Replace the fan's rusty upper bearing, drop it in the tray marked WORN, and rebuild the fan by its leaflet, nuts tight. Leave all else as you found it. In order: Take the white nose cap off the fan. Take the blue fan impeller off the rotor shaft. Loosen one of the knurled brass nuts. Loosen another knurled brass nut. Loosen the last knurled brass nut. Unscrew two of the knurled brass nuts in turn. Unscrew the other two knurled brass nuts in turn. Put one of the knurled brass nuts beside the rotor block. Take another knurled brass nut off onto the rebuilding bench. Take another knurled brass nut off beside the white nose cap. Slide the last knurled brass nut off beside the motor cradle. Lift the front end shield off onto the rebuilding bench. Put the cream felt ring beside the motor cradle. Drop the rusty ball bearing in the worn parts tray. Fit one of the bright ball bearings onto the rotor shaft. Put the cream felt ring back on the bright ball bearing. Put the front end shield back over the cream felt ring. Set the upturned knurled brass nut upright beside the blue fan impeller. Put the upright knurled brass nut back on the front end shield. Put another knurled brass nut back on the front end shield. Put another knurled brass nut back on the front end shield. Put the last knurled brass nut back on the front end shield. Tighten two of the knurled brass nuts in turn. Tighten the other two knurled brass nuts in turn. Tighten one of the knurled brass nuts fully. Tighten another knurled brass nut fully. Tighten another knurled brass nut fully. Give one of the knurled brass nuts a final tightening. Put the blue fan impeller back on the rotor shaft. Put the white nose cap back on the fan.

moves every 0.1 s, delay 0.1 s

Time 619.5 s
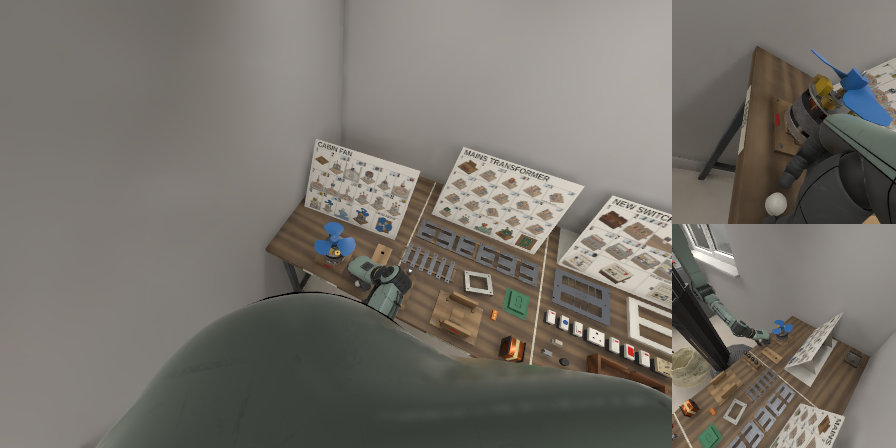C558 R519746340500600500440500580020t520529649i520583650m508553590r486548580e498666248 E483557

Rt500502500i500499500
R500501500t500506500i500496500
Rt500509500i501492500
Rt500511500i501489500
Rt500510500i501488500
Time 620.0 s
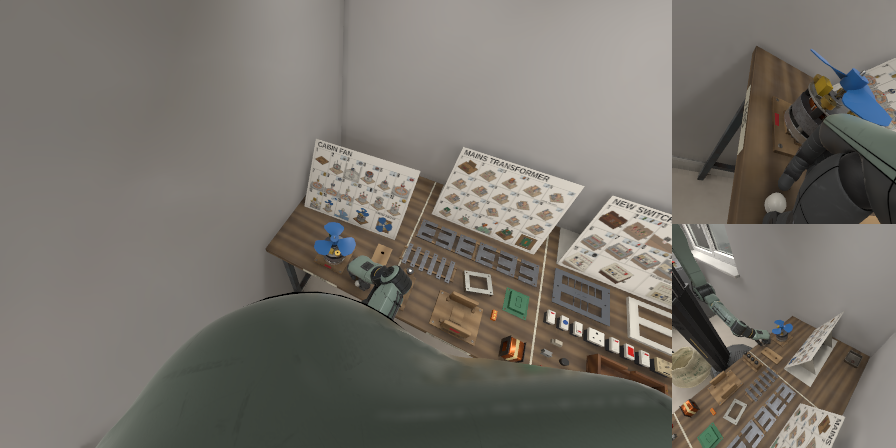C558 R519746341500600500440500580012t520535649i521579650m508553589r486548580e498666249 E483557

Rt500508498i501492498m500500499r500500499
Rt501516495i502485495m500499496r500500496
Rt502522491i504479491
Rm500500496r500500496
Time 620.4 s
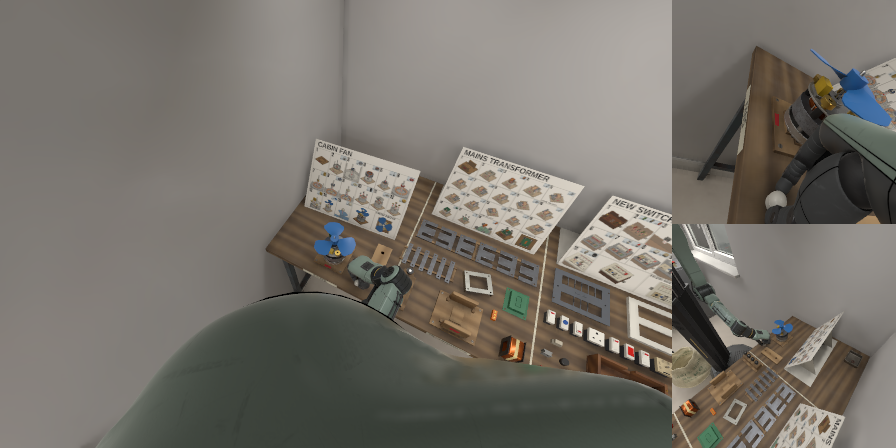C558 R519746341500600500440500580005t519539649i521574650m508552587r486548577e498666248 E483557

R500499499t503522492i504478492m500500496r500500497
R500488499m500500496r500500497
R500474500m500500496r500501497
R500459501m500500496r500501497
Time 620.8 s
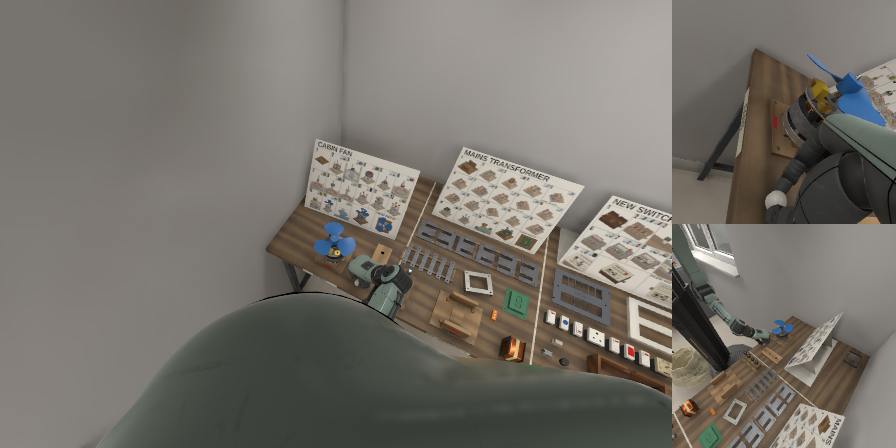C558 R519743340500600500440500580004t519540648i522573650m508552582r486548573e498666248 E483557

R499447501
R496442505m500500496r500501497
R492443512500501501500
R483452525499508501500
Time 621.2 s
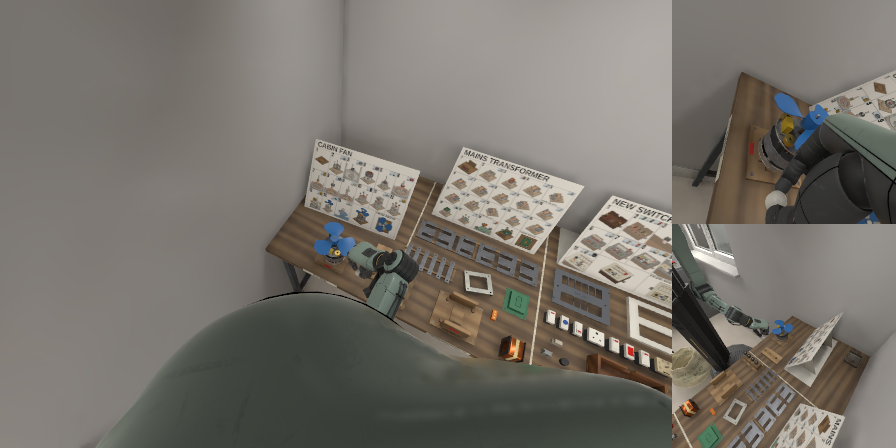C558 R518720342501600501441500581004t519540648i522573650m508552578r486550570e497666246 E483557

R474463537499514500500m500502498r500501498
R467475544500516500500
R465484547500516501500
R468492542501515501500
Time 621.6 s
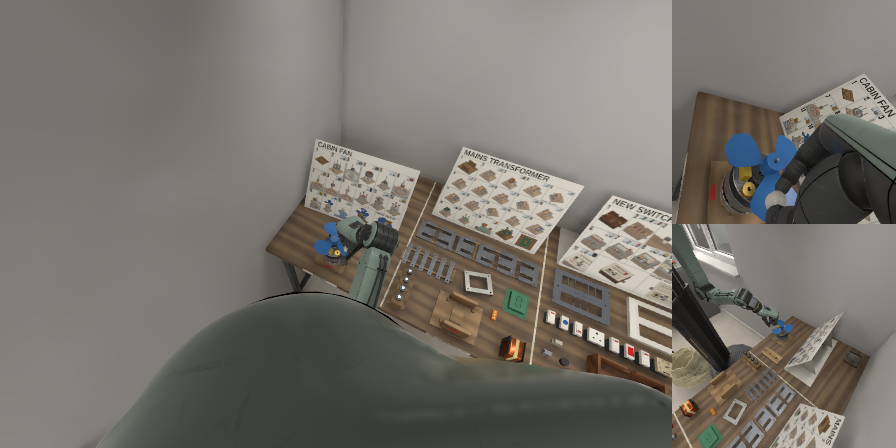C558 R506705358501600499458501591005t519540648i522573650m508554575r486551568e498665251 E483557

R475497534501512500500
R486504519501506500500
R496508506
R500507500
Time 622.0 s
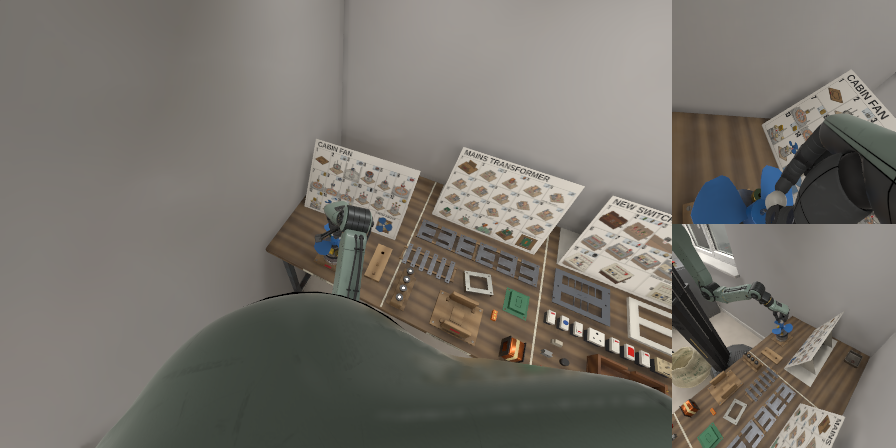C558 R498705370501600499471501596005t519540648i522573650m508554575r486551568e497664260 E483557

hold
hold
R501504499
R501508498
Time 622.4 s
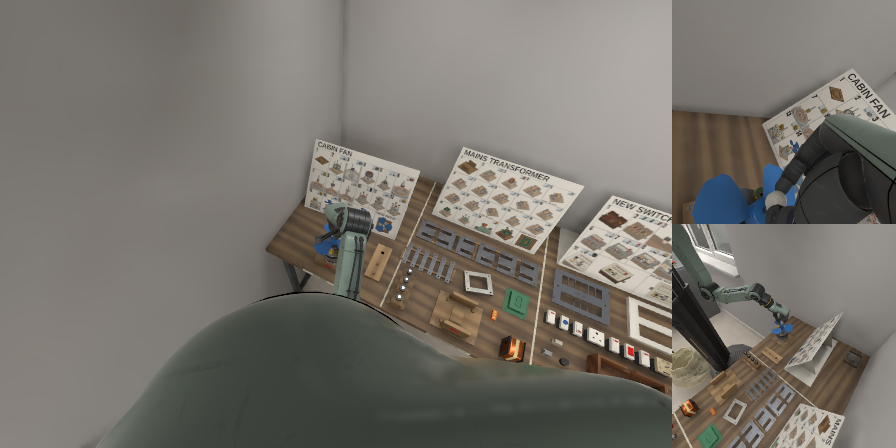C558 R498706370500600500471500596005t519540648i522573650m508554575r486551568e497664259 E483557

R501510498t504522493r500501500
R501509499
R500505500
hold
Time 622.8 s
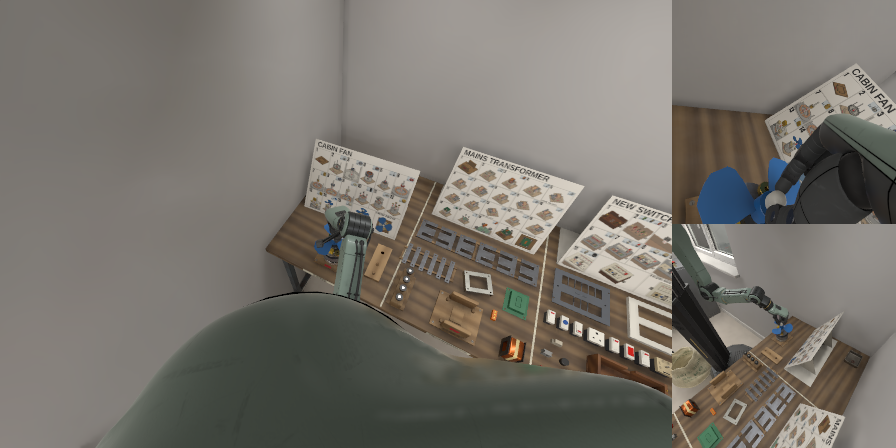C558 R498710370500600500471500596005t520540648i522573650m508554575r486552568e497664258 E483557

hold
hold
R500503499
R500505500
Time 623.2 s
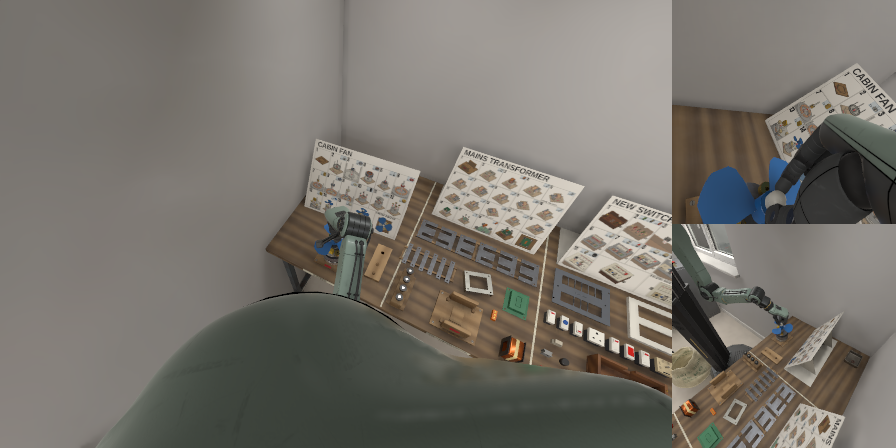C558 R498710370500600500471500596005t520540648i522573650m508554575r486552568e497664258 E483557

R501507500
R501509499
R500509499
hold
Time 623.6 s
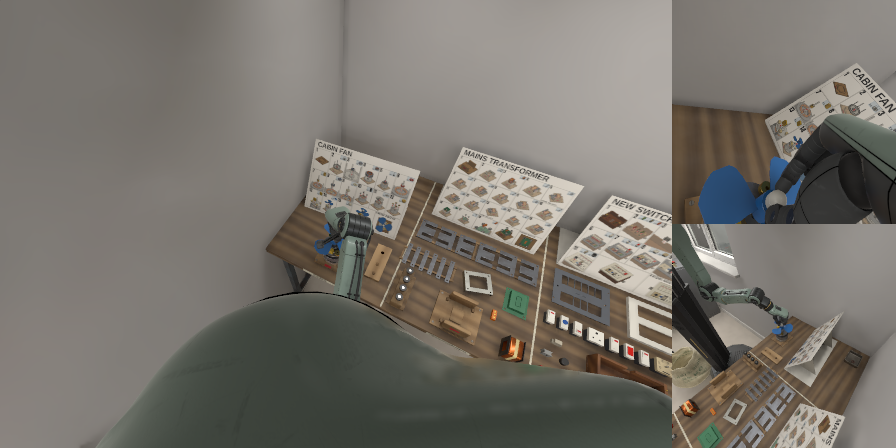C558 R498711370500600501471499596005t520540648i522573650m508554575r486552568e497665259 E483557

hold
R500505499
R500501499
R500499500
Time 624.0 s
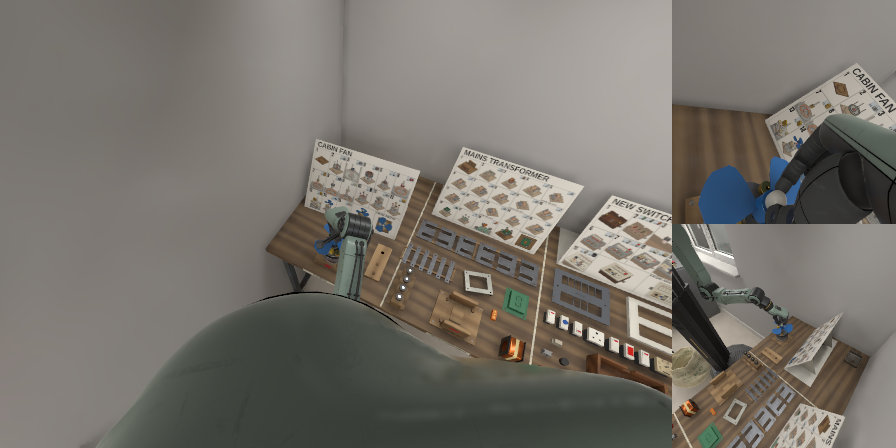C558 R498711370500600501471500596005t520540648i522573650m508554575r486552568e497665258 E483557

R500498500
hold
hold
R500499500
R500501500t503517495i502484495
